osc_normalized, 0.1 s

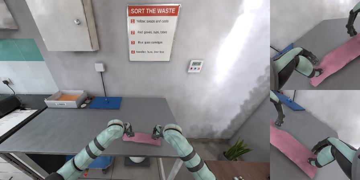R 473 -118 48, 2 24 -97, 100 -7 0, 20, tips 13 24 104, 18 56 105, 3 56 105. L 486 45 47, -2 -24 -97, -100 7 0, 24, tips 13 -21 104, 18 -56 105, 4 -58 105. Base. Head 1 27. Camera 109 2 598, 87 2 -50, 2 -100 0

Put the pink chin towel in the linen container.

[-0.001, 0.000, 0.029, 0.000, 0.000, 0.000, 0.40, -0.001, -0.019, 0.000, 0.000, 0.024, -0.004, 0.000, 0.020, 0.000, -0.001, 0.000, 0.031, 0.000, 0.000, 0.000, 0.12, 0.000, 0.031, 0.000, 0.000, -0.031, 0.000, 0.000, -0.031, 0.000, 0.000, 0.000, 0.000, 0.000, 0.000]
